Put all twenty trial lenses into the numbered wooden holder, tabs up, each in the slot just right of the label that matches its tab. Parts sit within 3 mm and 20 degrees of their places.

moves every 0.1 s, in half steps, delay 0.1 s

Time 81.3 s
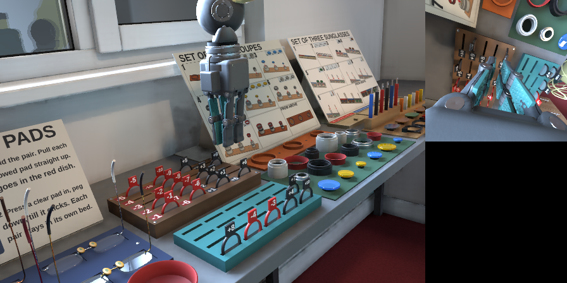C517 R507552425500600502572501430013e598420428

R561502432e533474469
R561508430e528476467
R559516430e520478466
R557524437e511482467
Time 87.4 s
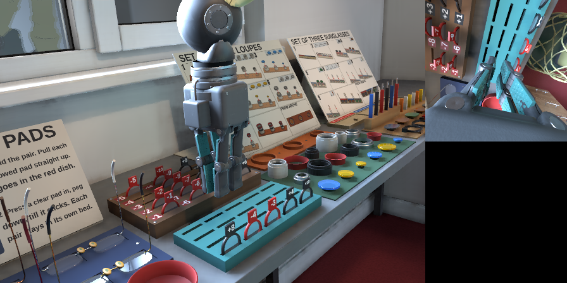C517 R501558377501600502572501430013e580414396

R495512429
R497512455
R500526480
R501538494
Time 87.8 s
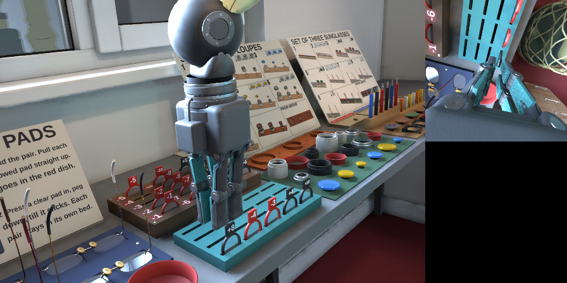C517 R500561363501600502572501430013e575414389

R498528500
hold
hold
hold
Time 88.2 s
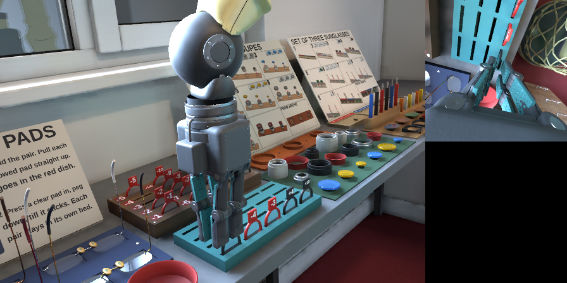C517 R500565363501600501572500430013e572416389

hold
R500500500500500500487
hold
hold
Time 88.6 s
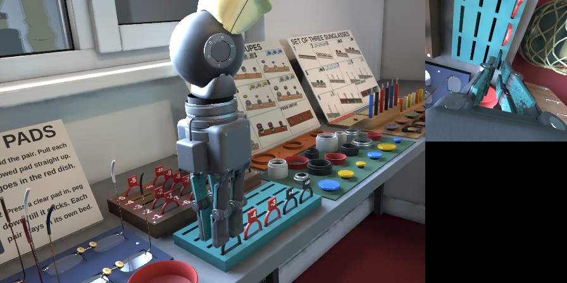C517 R500565363501600501572500430003e573416389

hold
R500496500
R500490500
R500480500
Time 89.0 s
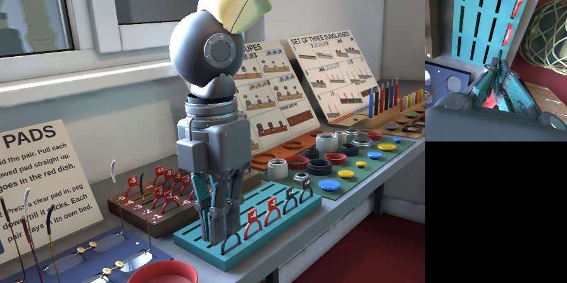C517 R500565363501600501572500430003e573416389

R500466498
R500462518e532492525
R500466556e533496548
R499472586e534500560
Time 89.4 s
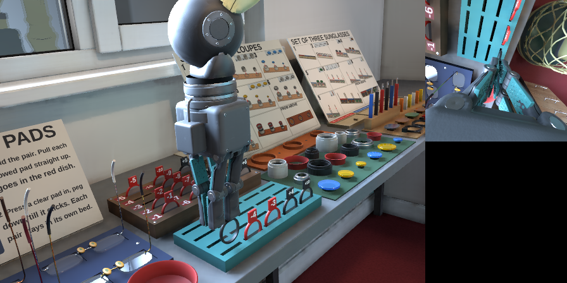C517 R500558366500600501572501430003e580414395

R498476596e534502562
R500478597e534506558
R500480599e532506556
R498484600e529508553
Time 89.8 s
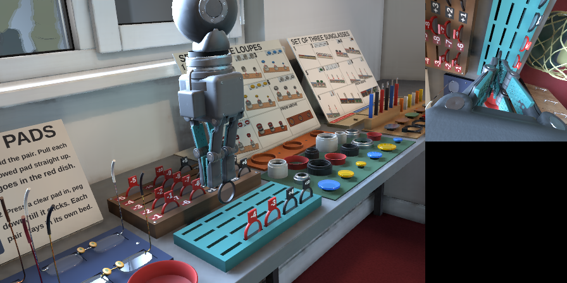C517 R500553384501600500572500430003e586414406

R498486600e527512551
R500488600e527514551
R500488600e525514549
R500492600e521516548
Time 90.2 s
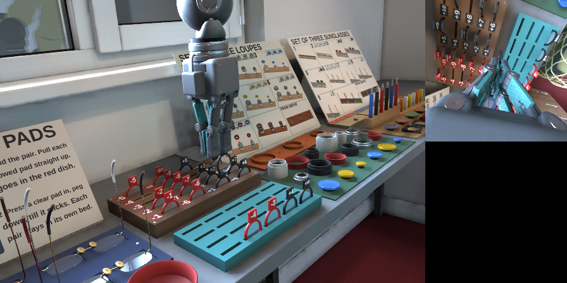C517 R500549409501600500572500430003e594418422

R500498600e517520548
R499508590e510522543
R499520572
R499534546
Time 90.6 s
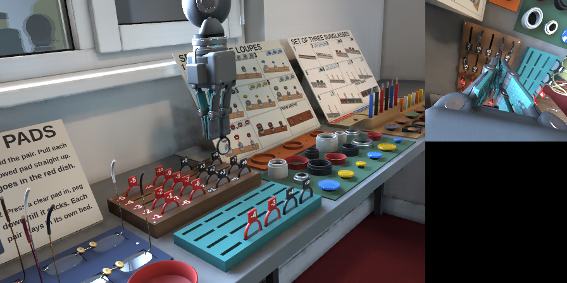C517 R499549428501600500572499430003e597422430

R500546520
R498544502
R498532498
R500518498
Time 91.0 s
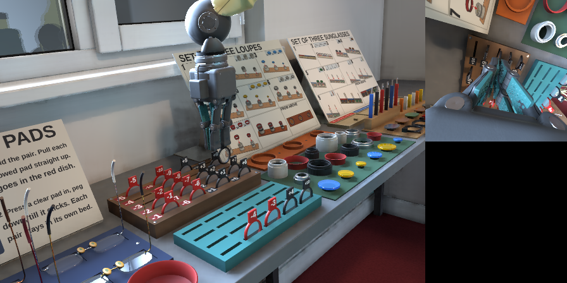C517 R499559434501600501572500430003e592426434

hold
hold
hold
R500514500
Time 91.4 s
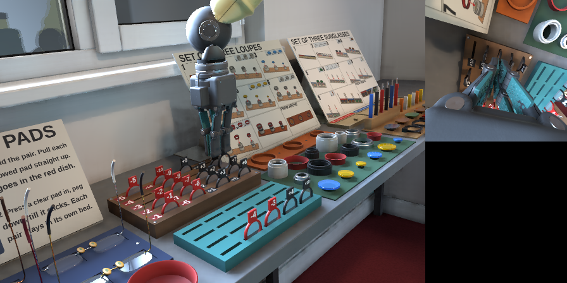C517 R499560434501600501572500430003e591426434

R500526500
R500522500
R500508500500502500514
R500500498500502500507
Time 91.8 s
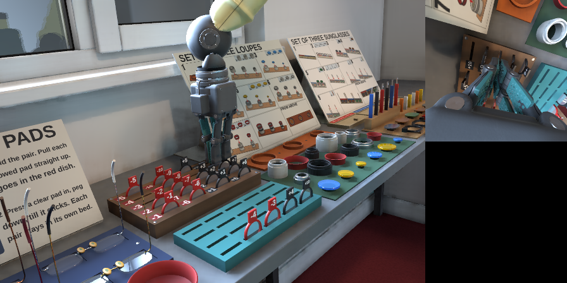C517 R499564434501600501572500431003e589428434

hold
hold
R500496500
R500476500
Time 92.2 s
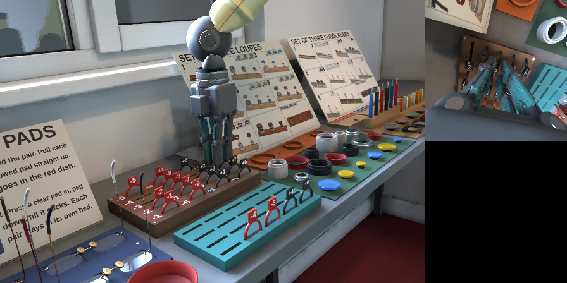C517 R499564434501600501571500430013e589428434

R501456494
R506452462
R509460431
R512470407
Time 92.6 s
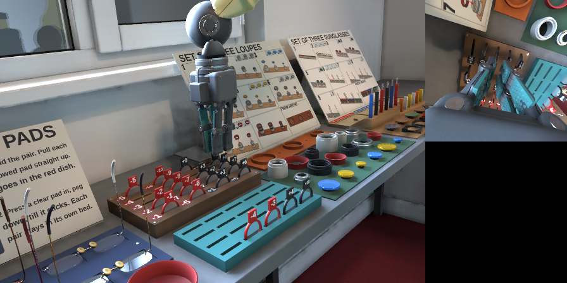C517 R500556429501600501571500430013e593422429

R513480397
R515490393e497476449
R515498393
R515502393
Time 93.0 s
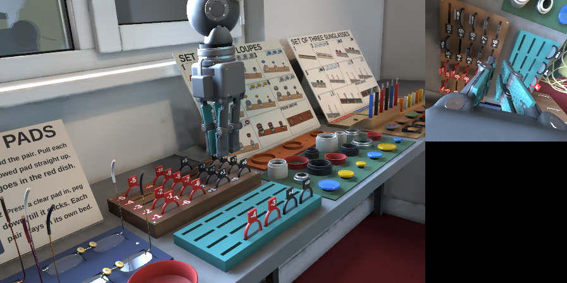C517 R503552409501600501571501430013e593417419

R515506391
R515510391
R513514397
R513516413
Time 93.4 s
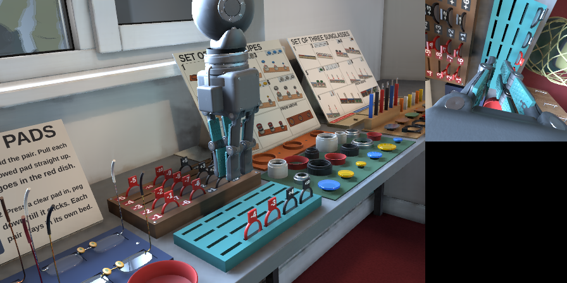C517 R507554386501600502571501430013e590412405

R509520433
R506544462
R501562490
R498544500
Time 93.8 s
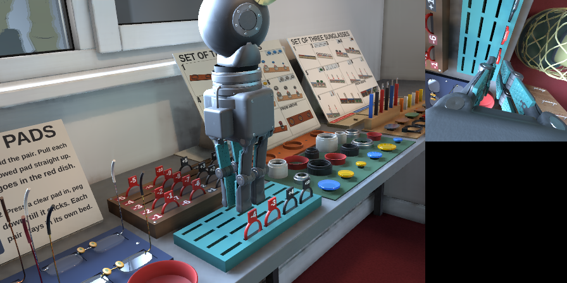C517 R509562371501600502571501430013e581413394

hold
R502498500
hold
hold
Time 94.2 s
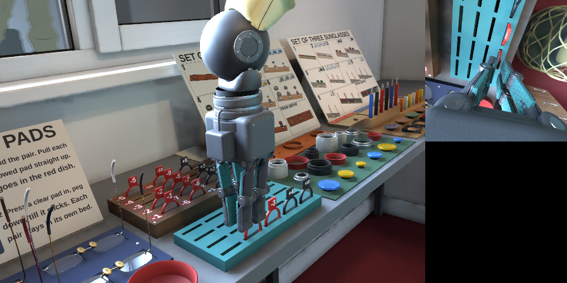C517 R509565371501600501571500430013e579414395

hold
R500500500500498500487
R500500500
hold
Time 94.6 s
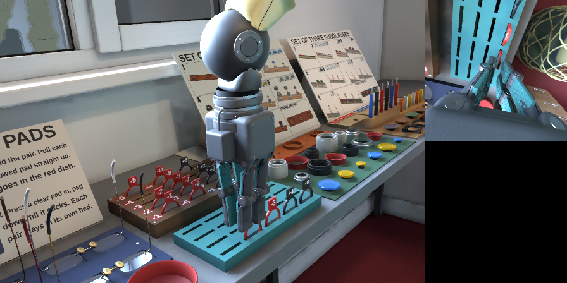C517 R509566371501600501571500430011e579414395

hold
R500496500
R500490500
R500478500
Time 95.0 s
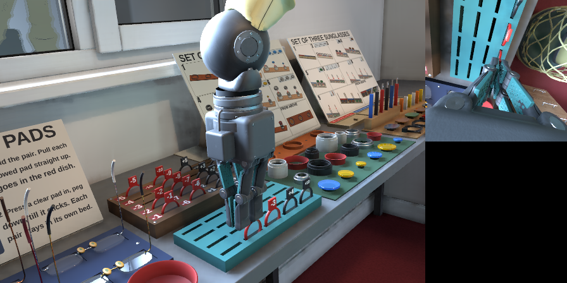C517 R509565371501600501572500430003e580414395

R500466498
R485460511
R459458530
R435462546
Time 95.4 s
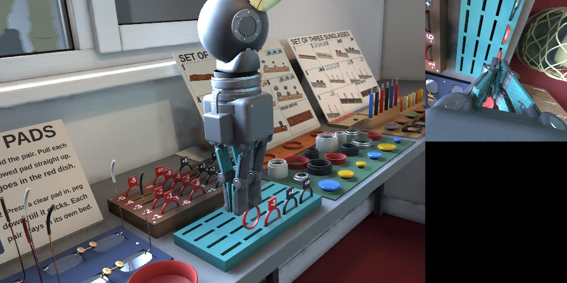C517 R508558372501600501572500430003e584412397

R426468553
R424472555
R422478556
R420486556
